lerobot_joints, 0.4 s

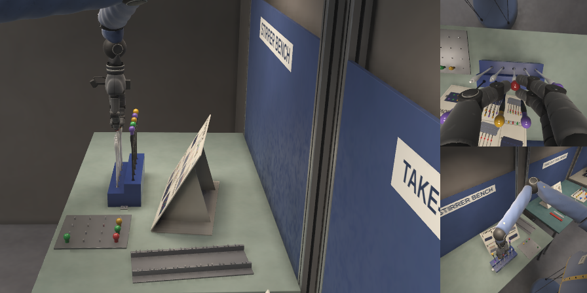R joints 101 13 -111 108 -69 5 111, 656 71 251, 0 0 -100, 29 96 0, 8, tips 0 -17 176, 15 14 178, -15 15 178. Torso joints 911. Base. Camera 268 -1819 866, 36 87 -34, 93 -37 3
{"j1.pos": 101.2, "j2.pos": 13.0, "j3.pos": -111.3, "j4.pos": 107.9, "j5.pos": -69.1, "j6.pos": 4.6, "j7.pos": 110.9, "grip.pos": 5, "thumb_x.pos": 0.0, "thumb_y.pos": -16.6, "thumb_z.pos": 176.3, "index_x.pos": 15.2, "index_y.pos": 13.6, "index_z.pos": 178.1, "middle_x.pos": -15.2, "middle_y.pos": 14.6, "middle_z.pos": 177.5, "t1.pos": 910.9, "forward.pos": 0.0, "left.pos": 0.0, "turn_left.pos": 0.0}

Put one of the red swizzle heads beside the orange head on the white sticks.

{"j1.pos": 101.1, "j2.pos": 12.9, "j3.pos": -111.3, "j4.pos": 107.8, "j5.pos": -69.0, "j6.pos": 4.5, "j7.pos": 110.8, "grip.pos": 0, "thumb_x.pos": 0.0, "thumb_y.pos": -11.1, "thumb_z.pos": 173.8, "index_x.pos": 15.2, "index_y.pos": 10.1, "index_z.pos": 176.6, "middle_x.pos": -15.2, "middle_y.pos": 12.7, "middle_z.pos": 177.3, "t1.pos": 911.0, "forward.pos": 0.0, "left.pos": 0.0, "turn_left.pos": 0.0}
